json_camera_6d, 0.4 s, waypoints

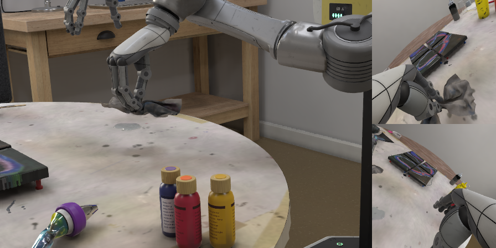R -211 -235 1440, 5 96 27, -78 20 -59, 104, tips 9 -10 133, 25 112 135, 7 113 135, -11 113 131. L -101 -41 1133, 5 96 26, 86 -18 49, 0, tips 17 -42 134, 27 -55 136, 5 -53 136, -11 -52 131. Camera 357, -5 -96 -26
{"right": {"position": [-0.211, -0.235, 1.440], "rotation": [0.622, 0.178, -0.763, -0.782, 0.202, -0.590], "gripper": 0.104, "thumb": [0.009, -0.010, 0.133], "index": [0.025, 0.112, 0.135], "middle": [0.007, 0.113, 0.135], "ring": [-0.011, 0.113, 0.131]}, "left": {"position": [-0.101, -0.041, 1.133], "rotation": [-0.516, -0.204, 0.832, 0.855, -0.175, 0.488], "gripper": 0.000, "thumb": [0.017, -0.042, 0.134], "index": [0.027, -0.055, 0.136], "middle": [0.005, -0.053, 0.136], "ring": [-0.011, -0.052, 0.131]}}

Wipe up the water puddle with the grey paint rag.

{"right": {"position": [-0.211, -0.235, 1.440], "rotation": [0.622, 0.179, -0.762, -0.782, 0.201, -0.590], "gripper": 0.104, "thumb": [0.009, -0.010, 0.133], "index": [0.025, 0.112, 0.135], "middle": [0.007, 0.113, 0.135], "ring": [-0.011, 0.113, 0.131]}, "left": {"position": [-0.130, -0.057, 1.200], "rotation": [-0.425, -0.223, 0.877, 0.904, -0.156, 0.399], "gripper": 0.000, "thumb": [0.020, -0.069, 0.123], "index": [0.021, -0.038, 0.129], "middle": [0.005, -0.044, 0.131], "ring": [-0.011, -0.052, 0.131]}}
